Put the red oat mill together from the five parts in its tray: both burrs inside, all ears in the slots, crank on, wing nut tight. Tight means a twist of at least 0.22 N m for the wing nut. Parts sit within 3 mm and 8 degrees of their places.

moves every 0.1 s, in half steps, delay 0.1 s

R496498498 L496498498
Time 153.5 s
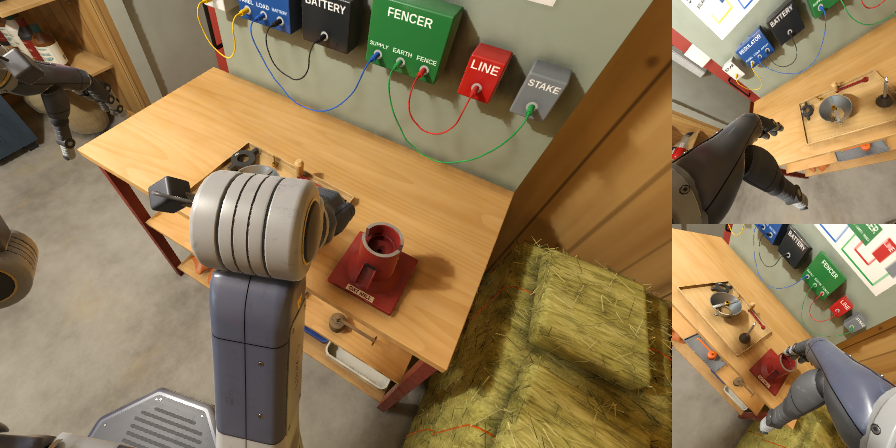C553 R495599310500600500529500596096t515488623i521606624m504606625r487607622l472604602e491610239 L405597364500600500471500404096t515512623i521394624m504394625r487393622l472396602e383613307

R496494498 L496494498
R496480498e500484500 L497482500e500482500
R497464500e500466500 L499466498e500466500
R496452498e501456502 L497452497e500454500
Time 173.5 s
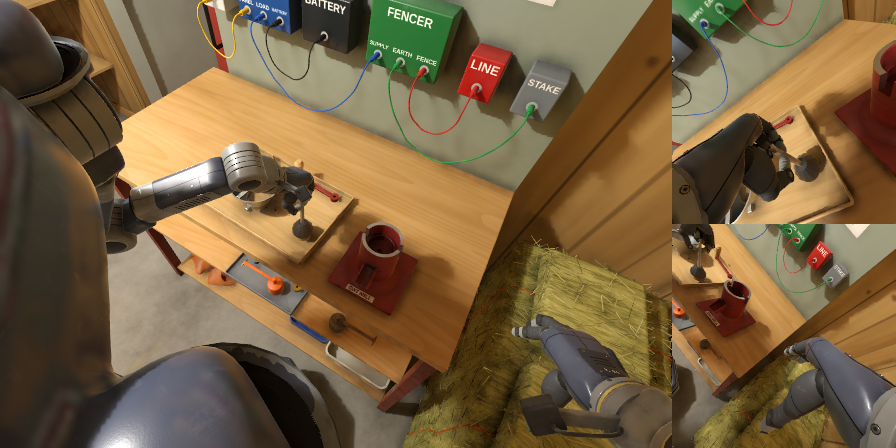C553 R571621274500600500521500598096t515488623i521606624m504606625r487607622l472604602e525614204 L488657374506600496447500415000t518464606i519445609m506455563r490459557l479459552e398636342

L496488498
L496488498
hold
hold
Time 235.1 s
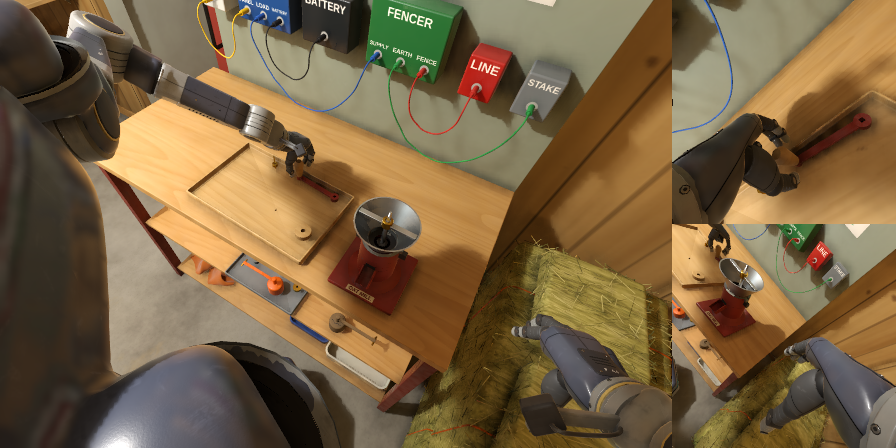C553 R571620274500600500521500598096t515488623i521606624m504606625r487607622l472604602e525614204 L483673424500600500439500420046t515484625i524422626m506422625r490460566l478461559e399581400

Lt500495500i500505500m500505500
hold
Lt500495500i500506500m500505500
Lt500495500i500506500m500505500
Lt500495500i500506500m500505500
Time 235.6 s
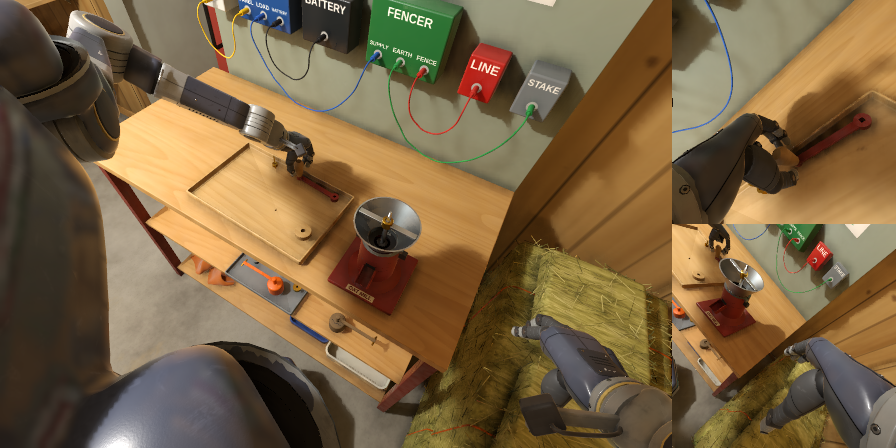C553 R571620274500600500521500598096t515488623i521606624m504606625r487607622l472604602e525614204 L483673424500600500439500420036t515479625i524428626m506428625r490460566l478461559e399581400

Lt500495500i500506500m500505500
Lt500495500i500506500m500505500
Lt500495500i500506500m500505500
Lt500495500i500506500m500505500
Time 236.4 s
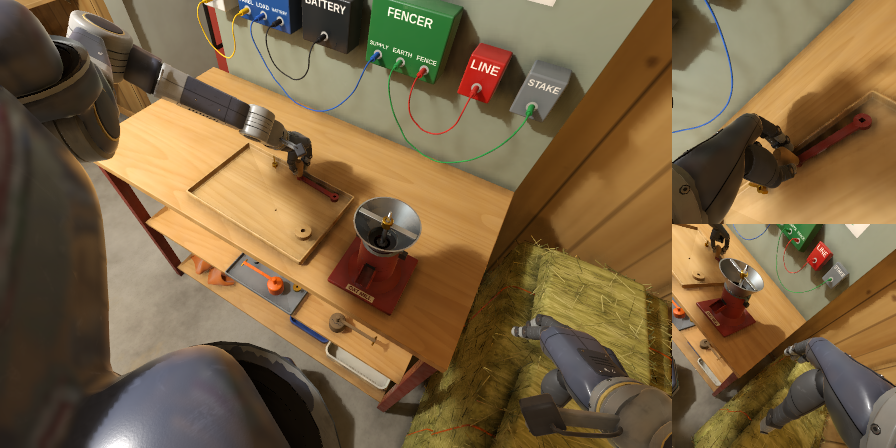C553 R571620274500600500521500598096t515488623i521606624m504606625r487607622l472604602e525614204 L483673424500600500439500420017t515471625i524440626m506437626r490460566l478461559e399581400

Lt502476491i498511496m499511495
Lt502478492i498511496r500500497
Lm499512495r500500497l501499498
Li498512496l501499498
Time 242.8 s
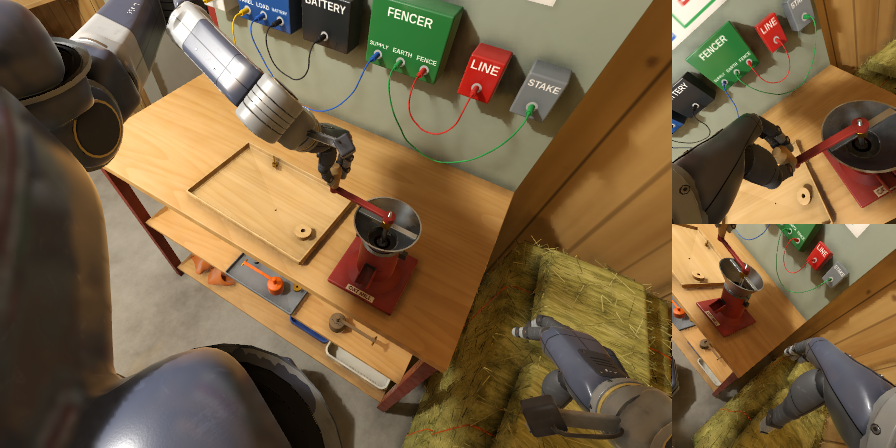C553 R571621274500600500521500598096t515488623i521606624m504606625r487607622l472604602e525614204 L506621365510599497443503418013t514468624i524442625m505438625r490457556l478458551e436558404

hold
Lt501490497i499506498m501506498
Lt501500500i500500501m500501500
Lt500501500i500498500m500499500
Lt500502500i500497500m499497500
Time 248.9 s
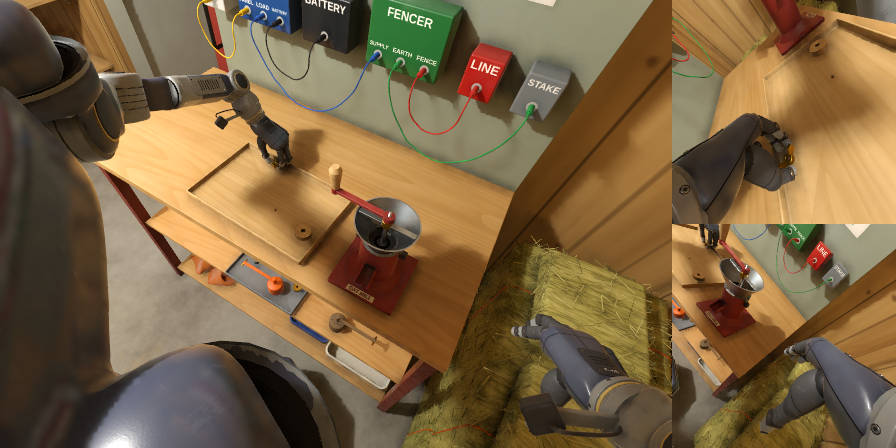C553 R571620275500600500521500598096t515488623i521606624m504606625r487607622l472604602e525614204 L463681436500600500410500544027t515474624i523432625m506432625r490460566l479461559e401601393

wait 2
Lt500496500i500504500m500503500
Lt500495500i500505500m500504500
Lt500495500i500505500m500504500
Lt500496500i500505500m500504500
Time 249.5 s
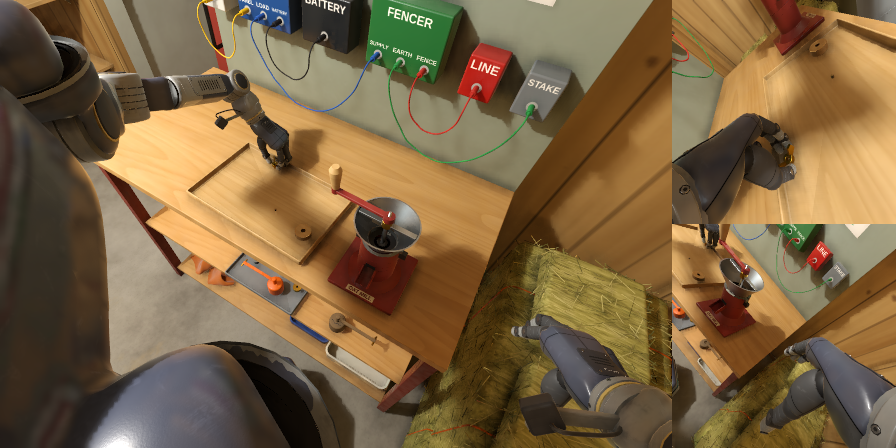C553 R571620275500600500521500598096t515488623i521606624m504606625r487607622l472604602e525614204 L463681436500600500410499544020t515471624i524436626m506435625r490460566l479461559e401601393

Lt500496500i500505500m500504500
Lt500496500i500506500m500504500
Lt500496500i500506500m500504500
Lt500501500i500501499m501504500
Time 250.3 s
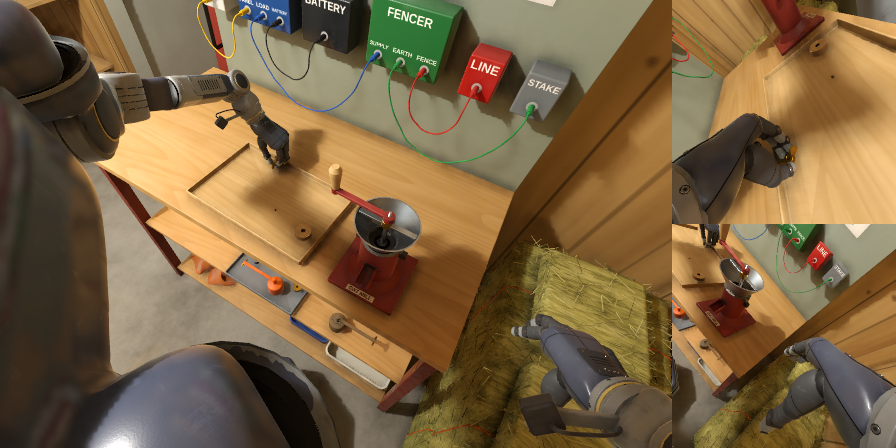C553 R571620274500600500521500598096t515488623i521606624m504606625r487607622l472604602e525614204 L463681436500600500410499544011t515469625i524441625m507443625r490460566l479461559e401601393

Lr500500497l501500497
Lm500503499
Lt501491498i499506498m500504499r500500497l501500497
Lt501490497i499507497m500505498r500500497
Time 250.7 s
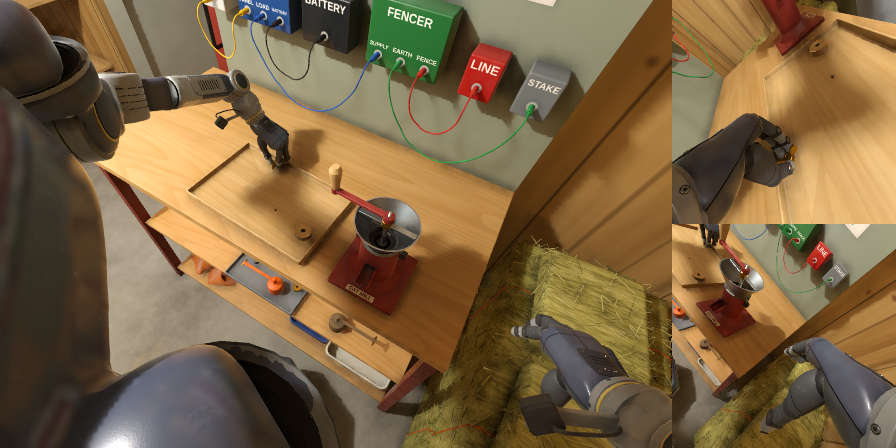C553 R571620275500600500521500598096t515488623i521606624m504606625r487607622l472604602e525614204 L463681436500600500410499544008t514466624i524442626m506442625r490460563l479461557e401601393

Ll500500498
Li498506498r500500497l500500498
Lt502489497l500500498
hold
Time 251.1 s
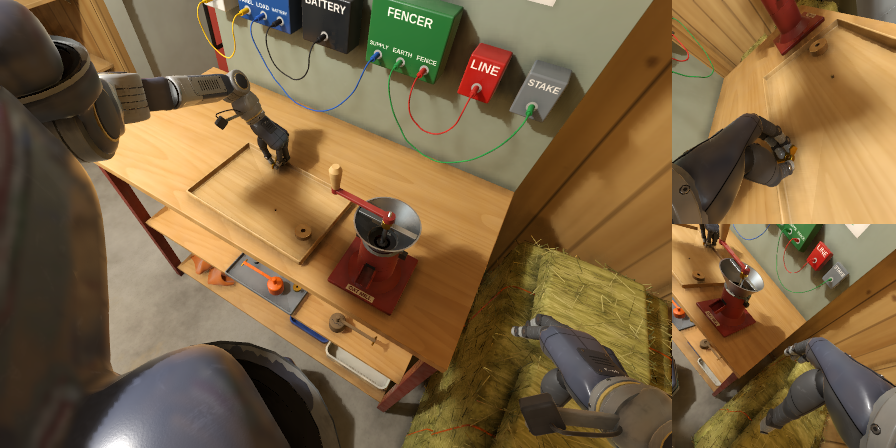C553 R571620275500600500521500598096t515488623i521606624m504606625r487607622l472604602e525614204 L463681436500600500410499544008t514466624i524442625m506443625r490460560l479461554e401601393

Li499507498r500499498l500499498
Lt502488496
Li499508497
Lr499499499l500499499
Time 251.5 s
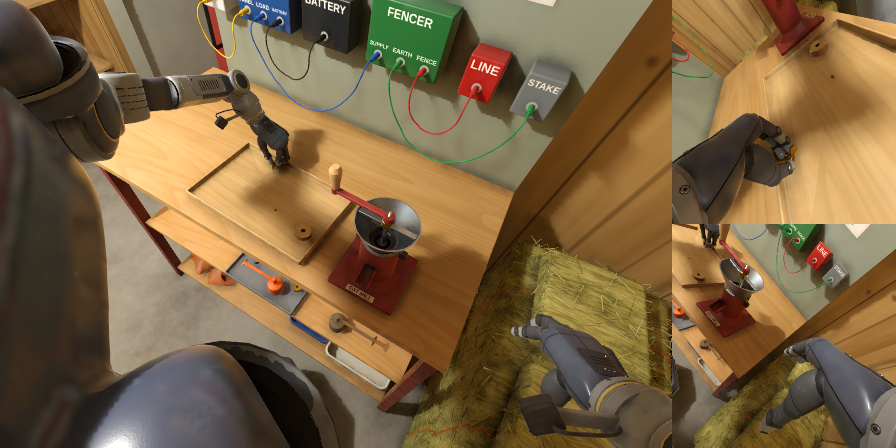C553 R571620274500600500521500598096t515488623i521606624m504606625r487607622l472604602e525614204 L463681436500600500410500544007t514465624i524442626m506443625r490459558l479460552e401601393

Lm500505498
L499496498t502487496r500499499l500499499
L498482494r500499499
L500462490i498508497r500498499e478480502
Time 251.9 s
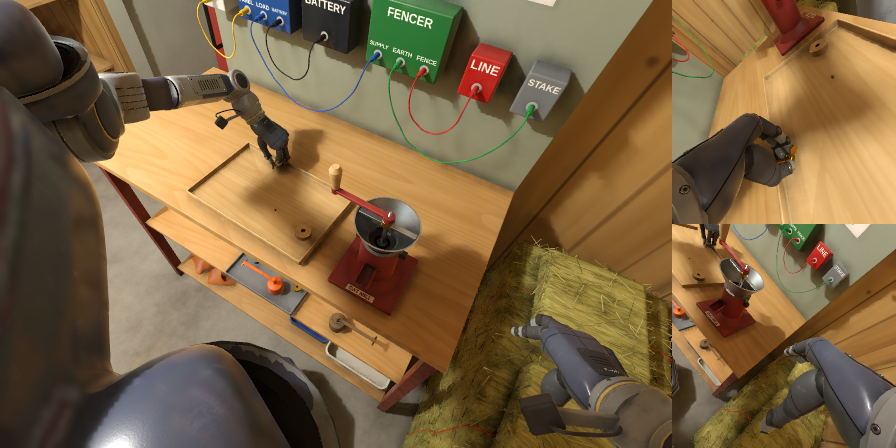C553 R571620275500600500521500598096t515488623i521606624m504606625r487607622l472604602e525614204 L463681436500600500410500544007t514465624i524442625m506443625r490458557l478459551e401601393

L506446482500498500500e470470504
L519436472499496498500
L533428455499494498500t502486496
L544422444497490500500
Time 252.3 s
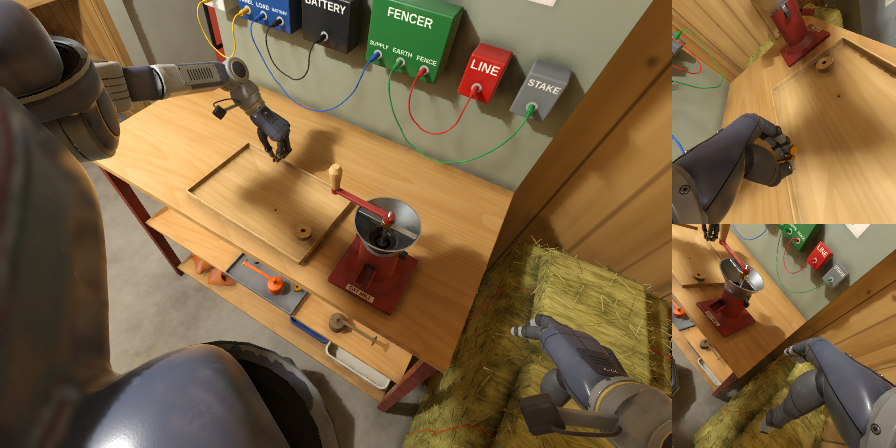C553 R571620275500600500521500598096t515488623i521606624m504606625r487607622l472604602e525614204 L466669431500600500409500543007t514465624i524442625m506443625r490457556l478458551e394596393

L550424434497490500500i498509497e476464502
L551426436500490500500e485462507
L551426436499490498500e492462509
L549424437499488498500e496460511
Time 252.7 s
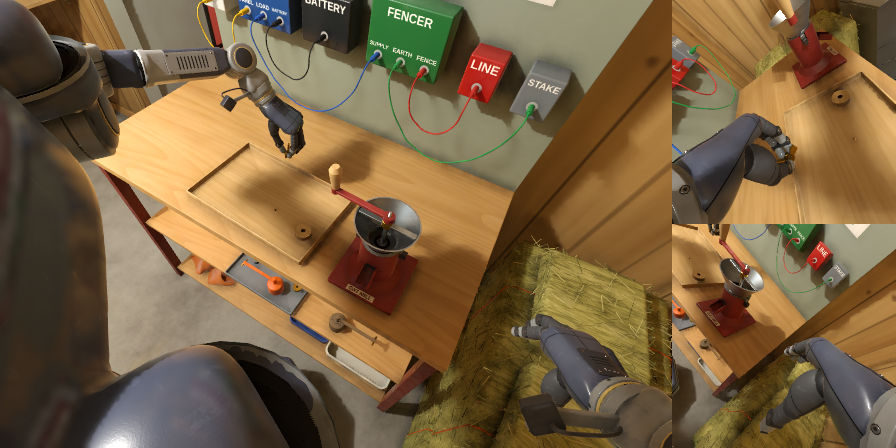C553 R571621274500600500521500598096t515488623i521606624m504606625r487607622l472604602e525614204 L477652418500600500407500536007t514465624i524442625m506443625r490457556l478458551e388589393

L549426437497488500500e504456515
L553426435497490500500e515454519
L553426432499490498500e521452519
L552426430499488498500e526446520
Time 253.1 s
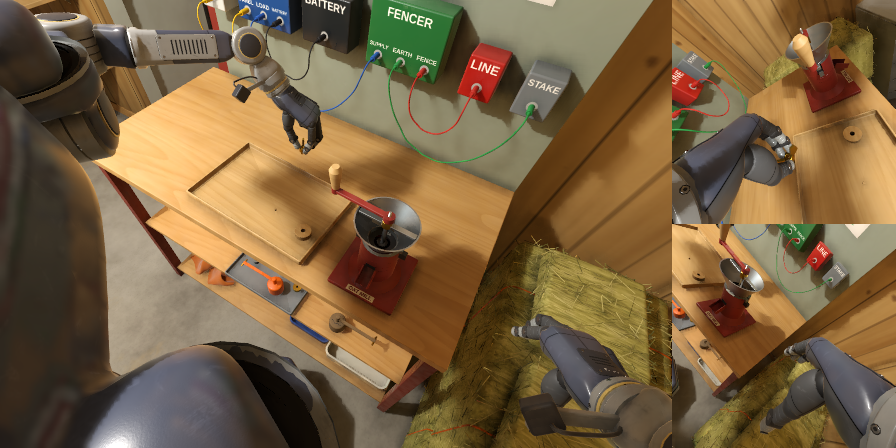C553 R571620274500600500521500598096t515488623i521606624m504606625r487607622l472604602e525614204 L487638406500600499404500529007t514465624i524443625m506443625r490457556l478458551e389579397

L549426430499488498500e531446519
L547424431497490500500e539444520
L550424431496490498500e545438518
L552428430499488498500e555434514
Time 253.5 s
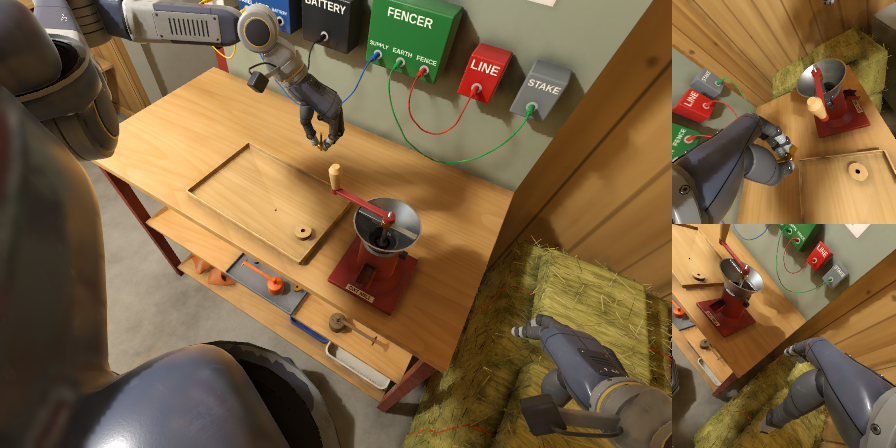C553 R571620274500600500521500598096t515488623i521606624m504606625r487607622l472604602e525614204 L499622391500600498402501521007t514465624i524443625m506443625r490457556l478458551e396566401

L555434428499488498500
L558444422497488500500e573466514
L560472418497488500500e587484512
L562502417499486498500e598508511
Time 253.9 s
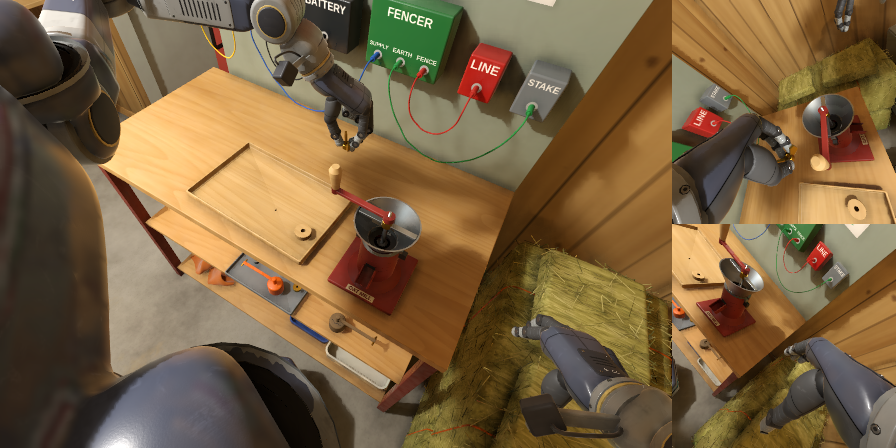C553 R571620274500600500521500598096t515488623i521606624m504606625r487607622l472604602e525614204 L513607373501600497401502511007t514465624i524443625m506443625r490457556l478458551e410554404

L562524417499486498500e606514504
L562534417497486497500e609508495
L553540426499488498500
L544540439499490498500
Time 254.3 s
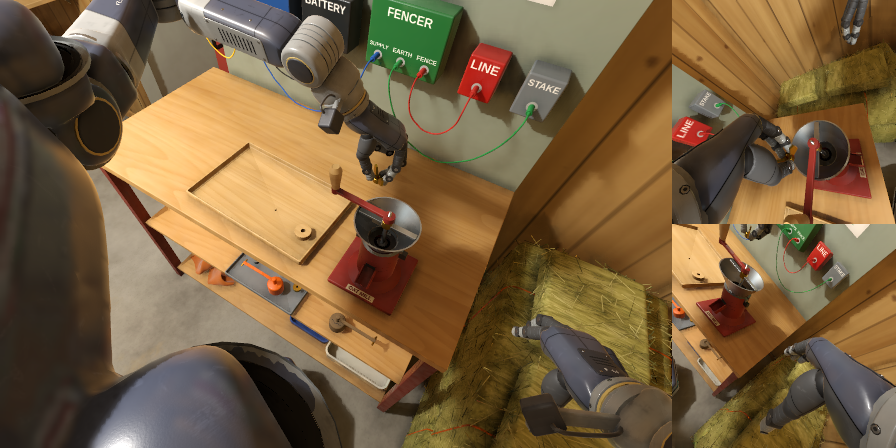C553 R571621274500600500521500598096t515488623i521606624m504606625r487607622l472604602e525614204 L527613355502600496400502501007t514465624i524443625m506443625r490457556l478458551e433555404

L529538459499492498500
L517534476
L505520491
L499506498500498500500
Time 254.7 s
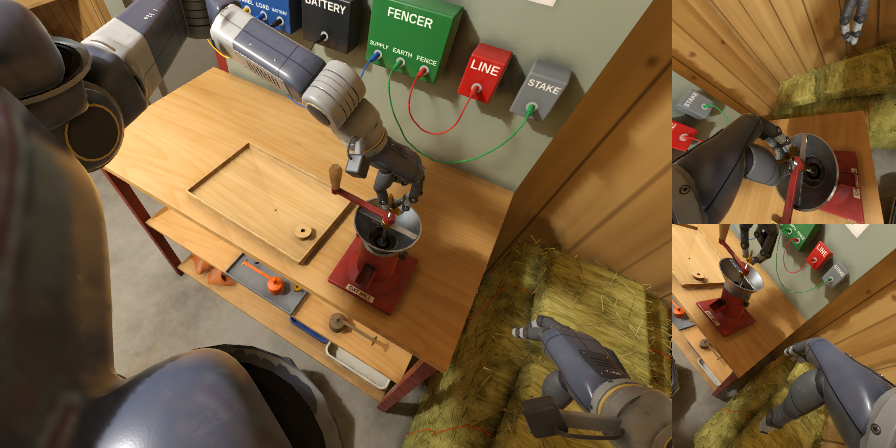C553 R571621274500600500521500598096t515488623i521606624m504606625r487607622l472604602e525614204 L533620347503600495400502497007t514465624i524443625m506443625r490457556l478458551e447560401

Le503492497
hold
hold
hold
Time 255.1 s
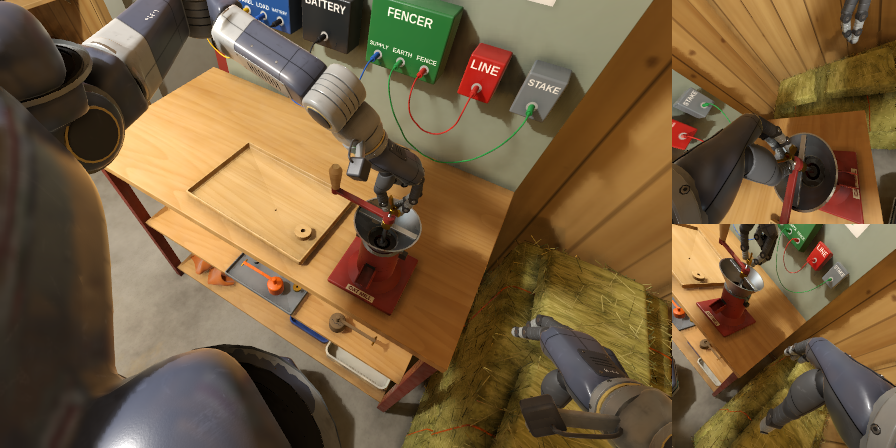C553 R571621274500600500521500598096t515488623i521606624m504606625r487607622l472604602e526615204 L533621347502600495400502496007t514465624i524443625m506443625r490457556l478458551e447559401

hold
L494498502
hold
L496500501
hold
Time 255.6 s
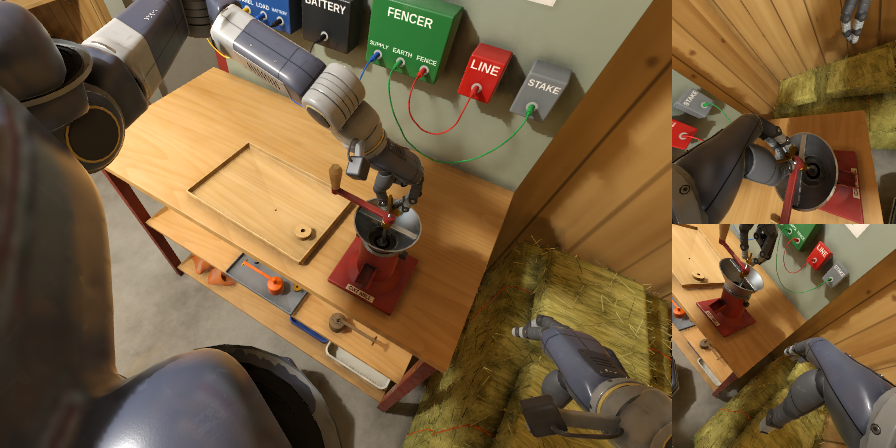C553 R571621274500600500521500598096t515488623i521606624m504606625r487607622l472604602e526615204 L533621347502600495400502496007t514465624i524443625m506443625r490457556l478458551e447559401

hold
Li498510496m500506497
L496500501502500499500
L494504502503500497500
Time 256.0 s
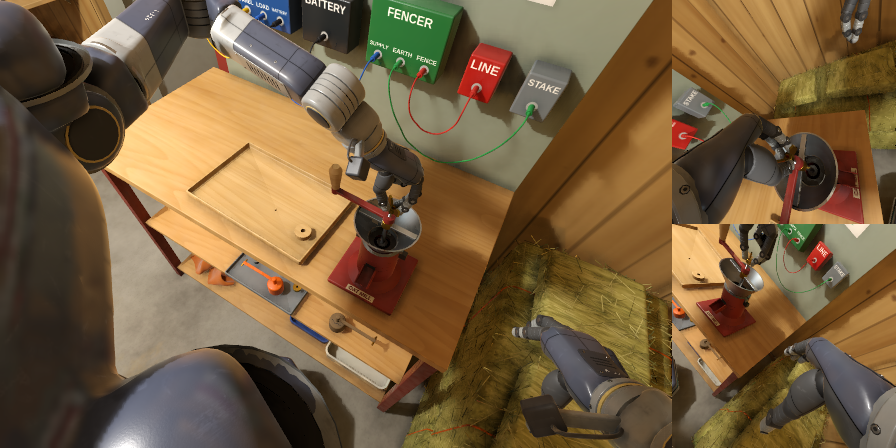C553 R571621274500600500521500598096t515488623i521606624m504606625r487607622l472604602e526615204 L533621347502600495400502496007t514465624i524443625m506443625r490457556l478458551e447560401

L494508502503500497500
L494510502
L494510502
L496510501
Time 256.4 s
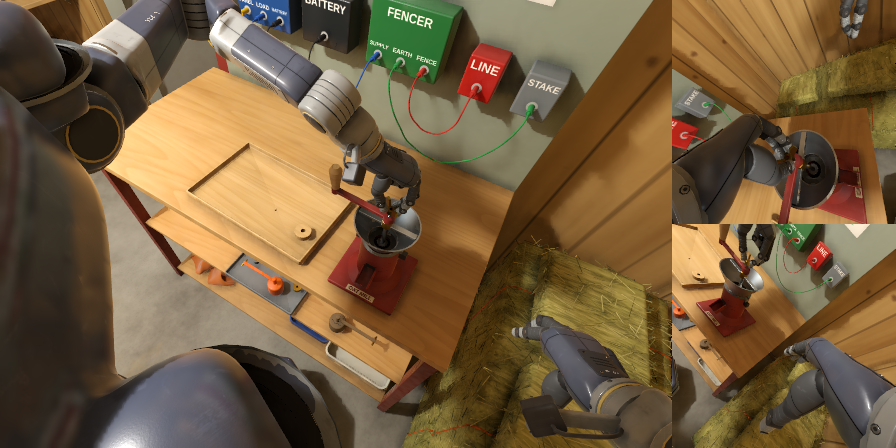C553 R571621274500600500521500598096t515488623i521606624m504606625r487607622l472604602e526615204 L532623347504600497400504496007t514466624i524443625m507443625r490457556l478458551e447561401

L494508499
L496508498
L497506500
L497498500
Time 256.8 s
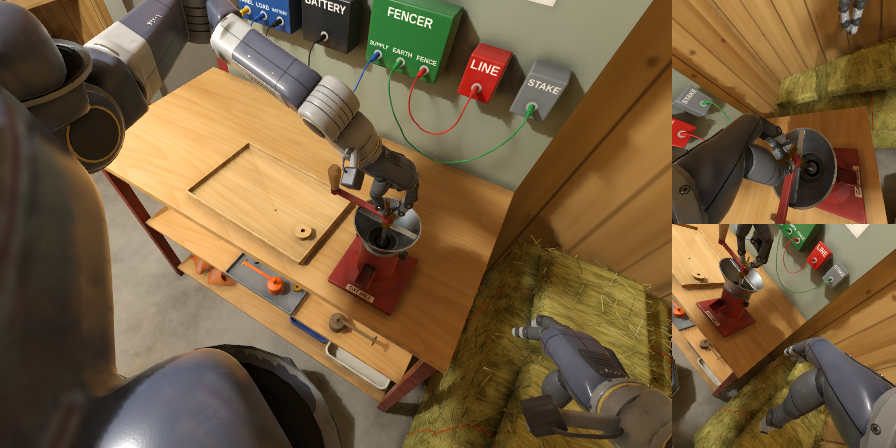C553 R571621274500600500521500598096t515488623i521606624m504606625r487607622l472604602e526615204 L532625347504600497400504496007t514466624i524443625m507443625r490457556l478458551e446562402

hold
hold
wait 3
L497498500500504500500
L496498501500520500500
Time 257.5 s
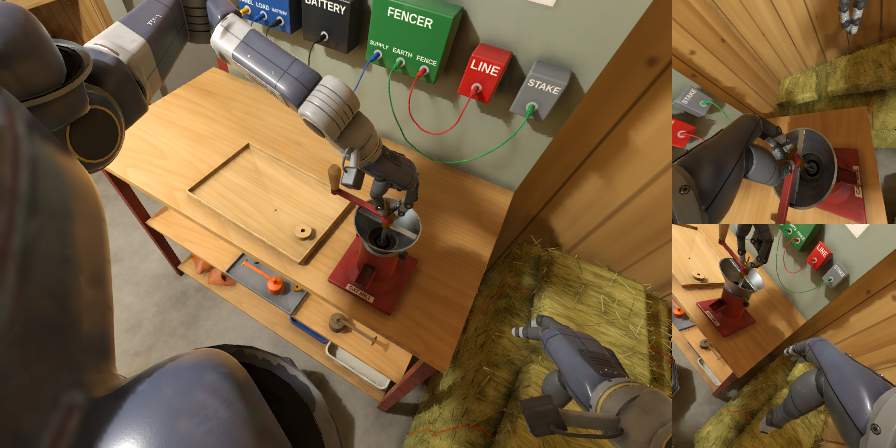C553 R571621274500600500521500598096t515488623i521606624m504606625r487607622l472604602e526615204 L532625347504600497400504496007t514466624i524443625m507443625r490457556l478458551e447562402

L496498501500540500500
L496498501500554500500
L497498500502560499500
L497498500500558497500
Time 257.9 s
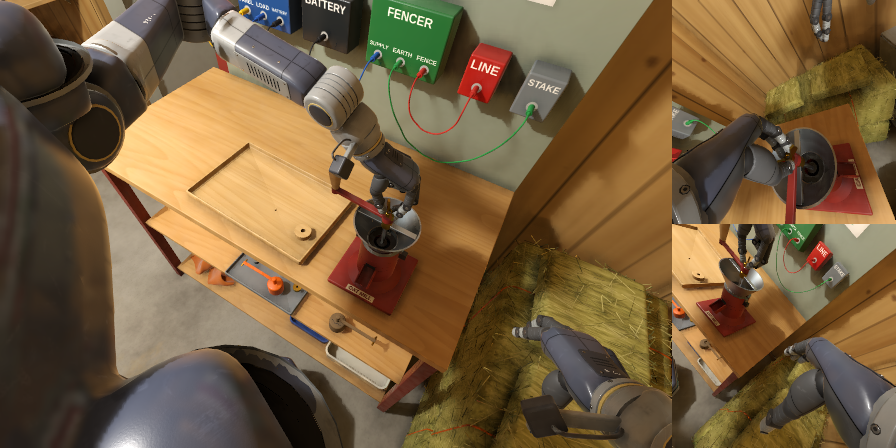C553 R571621274500600500521500598096t515488623i521606624m504606625r487607622l472604602e526615204 L532625347502600497403503522007t514465624i524443625m507443625r490457556l478458551e443562403

L497498500499550498500
L497498500500530500500e504522499
L497498500500510500500
hold
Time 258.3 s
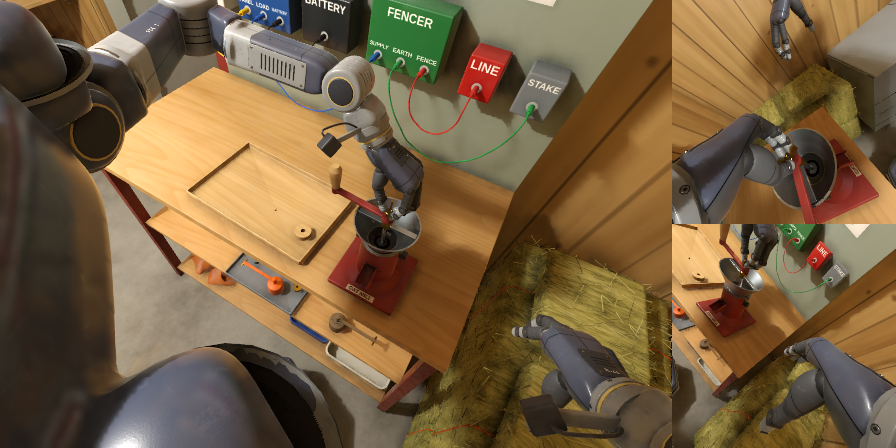C553 R571621274500600500521500598096t515488623i521606624m504606625r487607622l472604602e526615204 L532625348502600496415504553007t514466624i524443625m506443624r490457556l478458551e443568403

hold
Rt505503501i500503499m500501500
Rt534524501i501513494m500508499r500503499
Rt557554489i503522488m500522495r499512496l498504497
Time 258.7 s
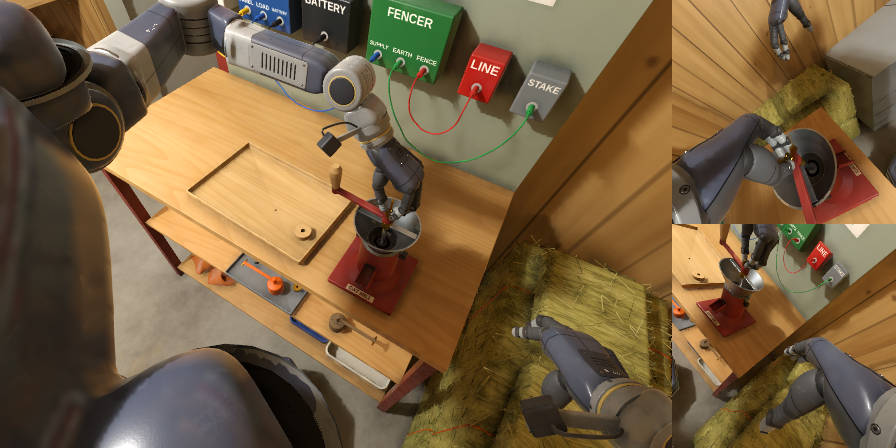C553 R571621274500600500521500598096t516489623i521606624m504606625r487607622l472604602e525615204 L532625348502600496416504554007t514466624i524443625m506443624r490457556l478458551e443568403

Rt552579469i505531477m500535486r497525488l494507495
Rt514587454i504525479m500531484r496527484l491513489 Lt503486495i497510496m499505498
Rt485565462m501519487r497519487l491516486
Rt478535478i501506493m501510491r498510492l494511489
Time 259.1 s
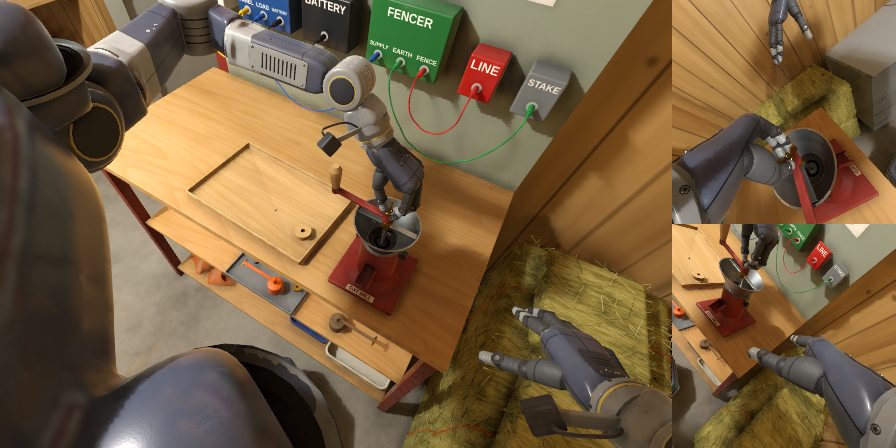C553 R571621274500600500521500598056t579568597i525635606m504641613r485631611l467609599e526615204 L532625348502600496416504554007t515466624i524443625m506443624r490457556l478458551e443568403

Rt490510495i499500500m500504496r499504496l497505494
Rt496495505i494479516m499482512r500492506
Rt494480512i491447526m499433518r502454518l501480512
Rt484467511i493423519m501402487r505413499l509441508
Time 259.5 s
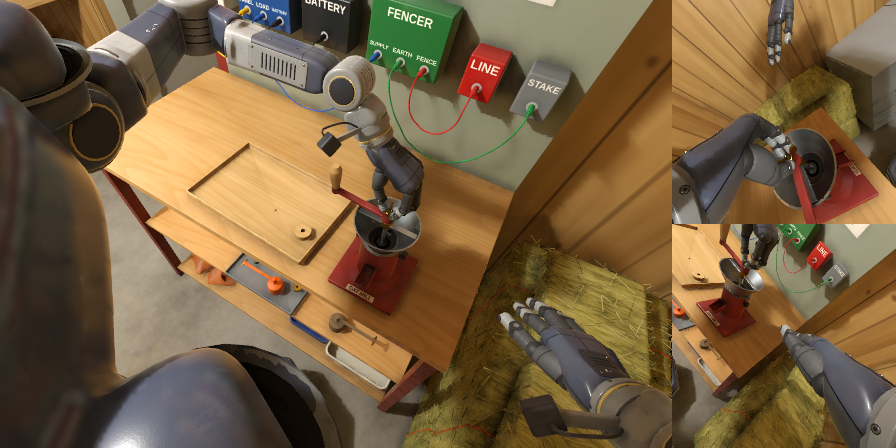C553 R571621274500600500521500598025t559600578i524633608m504646609r483638605l462618591e526615204 L532625348502600496416504554007t515466624i523443625m506443625r490457556l478458551e443568403

Rt472458502i498434505m502420458r506415461l515424480
Rt471462493m502463457r505451446l513446456
Ri501486497l509481463
Rt491489497i500495499m501498493l503499484
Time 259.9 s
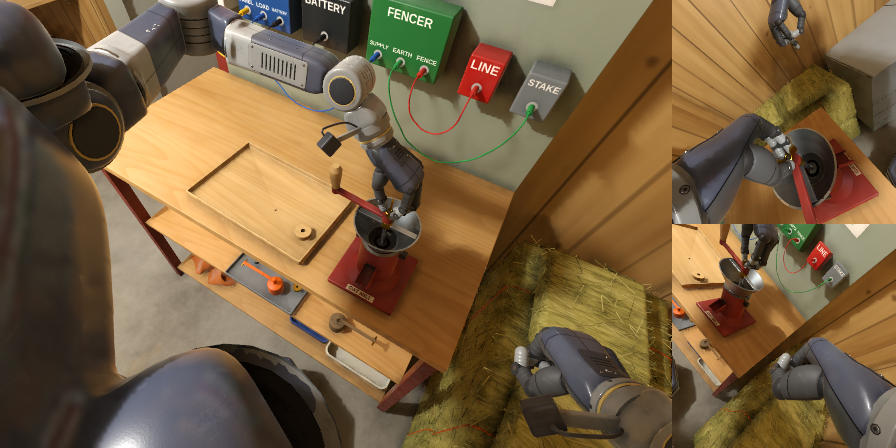C553 R571621274500600500521500598000t532557585i517553626m505545584r489541579l475540577e526615204 L532625348502600496416504554007t514466624i523443625m506443625r490457556l478458551e443568403

Rt497498498i500498499m500500495l500500495
R490498510t498498499i500498499m500500496l500500498 Lt501493498i499505498m500502499
R481496531t498498498 Lt499500500i500501500m500501500
R470494549500498500500 L497490500t500501500i500498500m500498500
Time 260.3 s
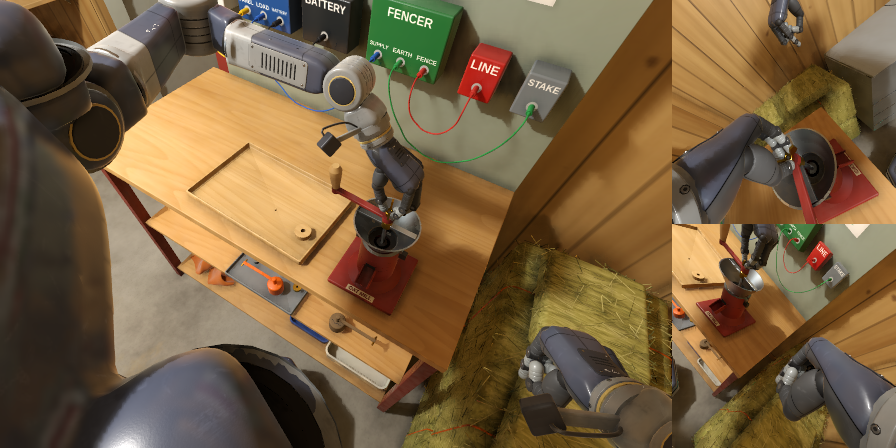C553 R570620275500600500521500598000t523545582i517548624m506544575r490540566l477539560e526615204 L532625348502600496416504554007t514466624i523443625m506443625r490457556l478458551e443568403

R463492563t499500499 L496476501t500502500i500497500m500497500
R457492574500498500500 L496458501t501503500i500496500m500496500
R453492582500496500500e540490534 L496446501t501508500i500492500m500491500r500501502l500501501e500470500
R451490589e548484541 L488440507500502500500t501515500i500484500m500484500r500503503l501502505e491468502
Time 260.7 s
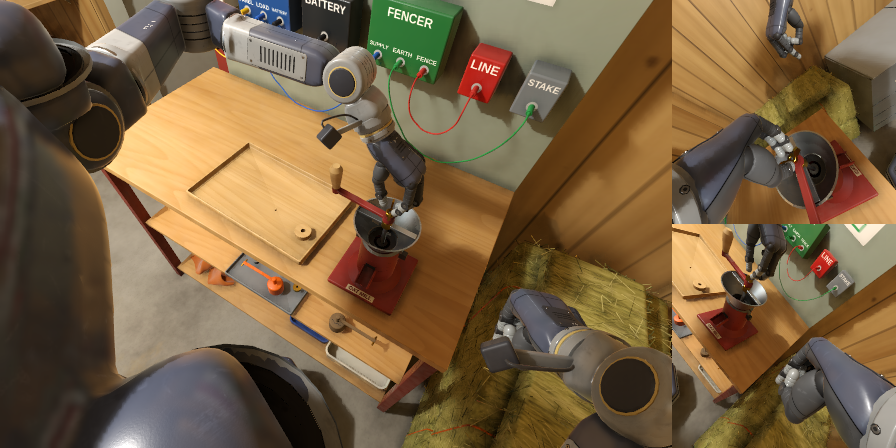C553 R563619288499600500520500598000t521544580i517548624m506544575r490540566l478539560e531615209 L532620348502600496416504554013t514468624i524439625m506440625r490457556l478458551e442566403

R450488591502498499500 L475438520503506500500t500515500i500484500m500483500r500501505l500501504
R449490590502496499500 L456454535503510500500r500501503l501502504
R449492590 L436476549501512502500t500505500i500495500r500500502l500501504
R449492590500498500500 L424494559503514503500m501498500r500499504l500501504e428514509
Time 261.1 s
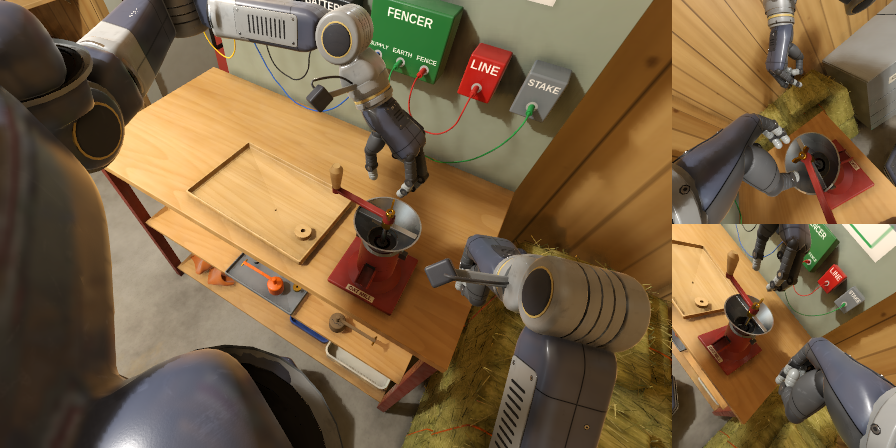C553 R553617308500600500517500598000t521544580i517548624m506544575r490540566l478539560e542611220 L527608352502600497418503558046t515484624i524422625m506422625r490459560l478460555e437561404

R451492589500498500500 L419502562504516502500r500500504l500499503e423518506
R454492586502496499500 L429518555504516502500r500500502l501500502e431528504
R455492585 L445540540501512502500r500501502e448534499
R457492581502498499500 L465554523501508502500e465534498
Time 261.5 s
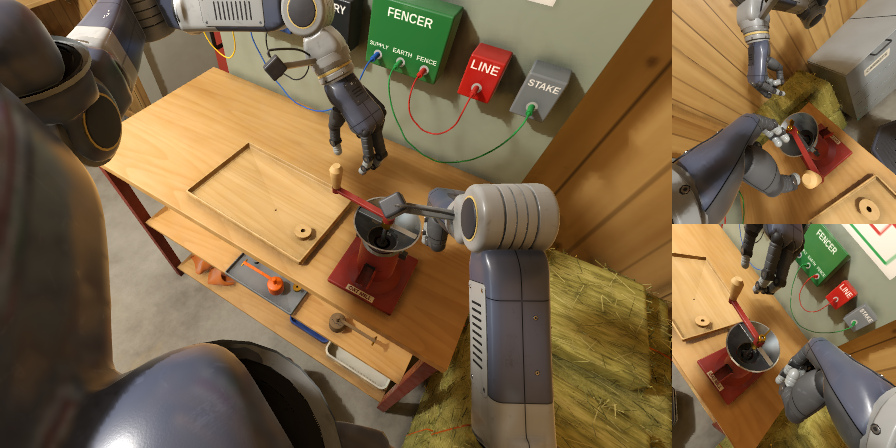C553 R543616328500600499515501599000t521544580i517548624m506544575r490540566l478539560e550606237 L511608365501600500425501566050t515486624i524421625m507420625r490459564l479461559e420566406

R459494574 L483556511
R466502560500498500500 L495548504
R473514543e500494538 L499536498
R483514524503498500500 L497522497
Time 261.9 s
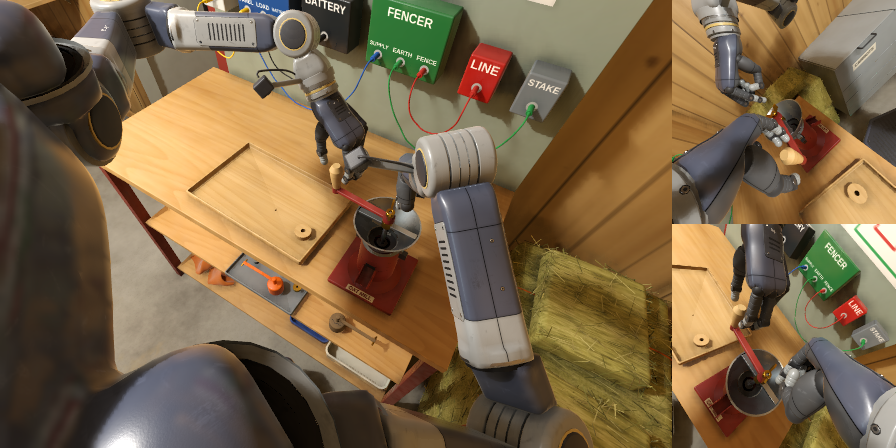C553 R534615344500600499514501599000t521544580i517548624m506544575r490540566l478539560e553602254 L507620369500600500428500569050t515486624i524421625m507420625r490460566l479461560e415573405

R492508506
L499500496
hold
R499498498
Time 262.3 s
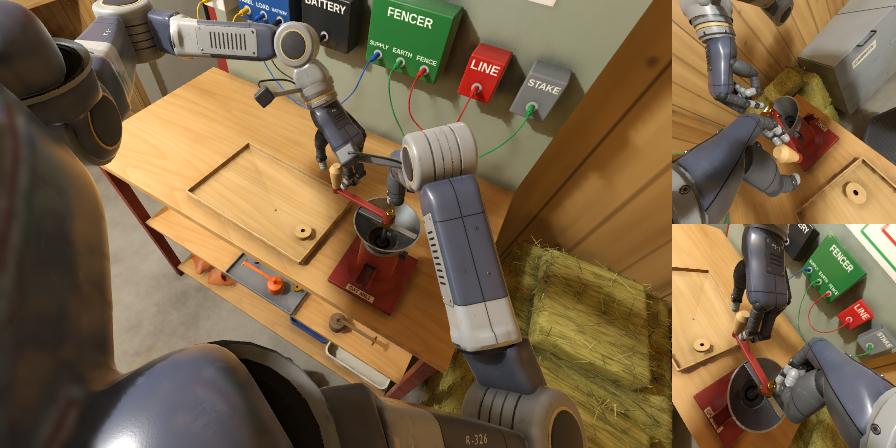C553 R532618348500600500513500599000t521544580i517548624m506544575r490540566l478539560e553602256 L506623369500600500428500569050t515486624i524421625m507420625r490460566l479461560e414575405

hold
hold
L500500497
hold
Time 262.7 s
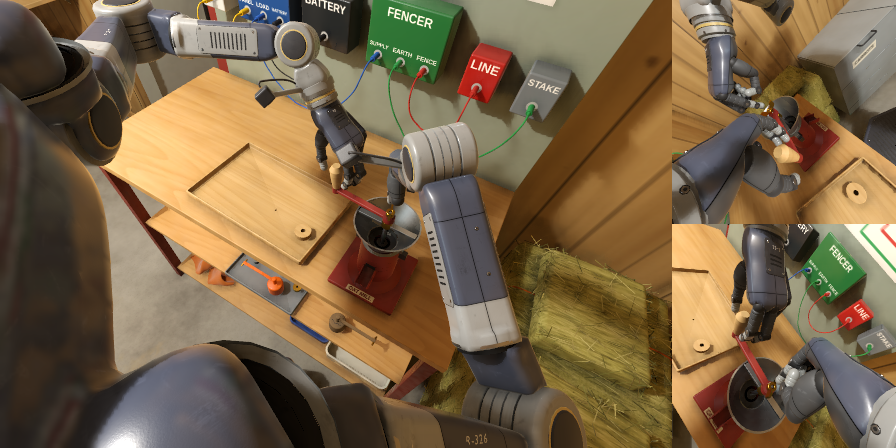C553 R532618348500600500513500599000t521544580i517548624m506544575r490540566l478539560e553602257 L507623369500600500428500569050t515486624i524421625m507420625r490460566l479461560e414575405

hold
L499498496
hold
Lt500496500i500504500m500504500
L499498496t500495500i500505500
L499496493t500495500i500505500m500504500
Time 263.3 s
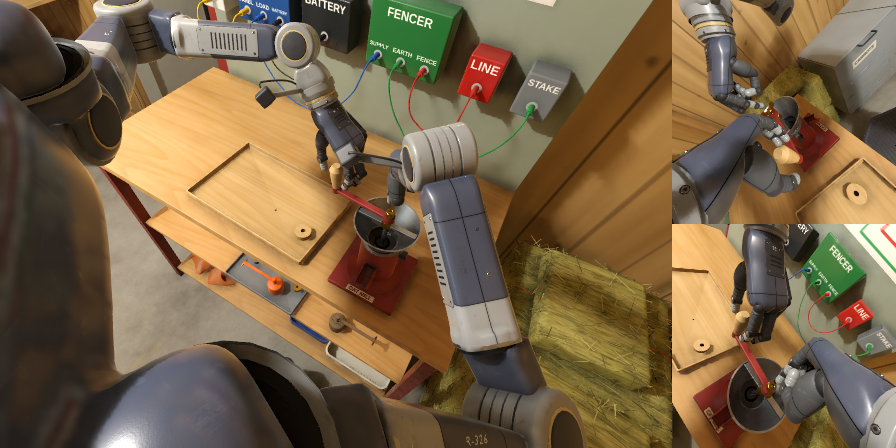C553 R532618348500600500513500599000t521544580i517548624m506544575r490540566l478539560e553602256 L507623368500600500428500569048t515485624i524422625m507421625r490460566l479461560e415575405

Lt500496500i500505500m500504500
L499498496t500496500i500505500m500504501
Lt500496500i500505500m500504500
Lt500496500i500505500m500505500
